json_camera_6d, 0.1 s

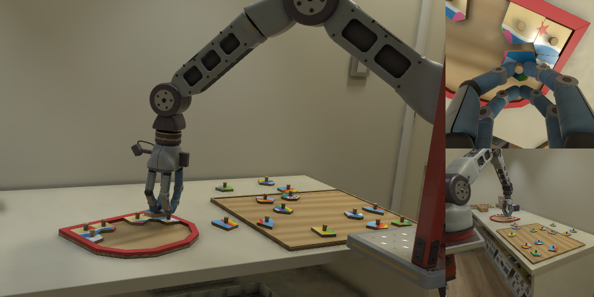R -137 134 1377, -9 98 20, 36 -16 92, 6, tips 19 -12 146, 18 11 147, -18 5 146, -18 -6 146. Camera 478, 9 -98 -20
{"arm": {"position": [-0.137, 0.134, 1.377], "rotation": [-0.930, -0.151, 0.335, 0.357, -0.159, 0.920], "gripper": 0.006, "thumb": [0.019, -0.012, 0.146], "index": [0.018, 0.011, 0.147], "middle": [-0.018, 0.005, 0.146], "ring": [-0.018, -0.006, 0.146]}}

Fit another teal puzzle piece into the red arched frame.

{"arm": {"position": [-0.139, 0.135, 1.377], "rotation": [-0.932, -0.155, 0.327, 0.350, -0.156, 0.924], "gripper": 0.000, "thumb": [0.019, -0.001, 0.142], "index": [0.020, -0.004, 0.140], "middle": [-0.018, -0.009, 0.139], "ring": [-0.018, 0.007, 0.139]}}
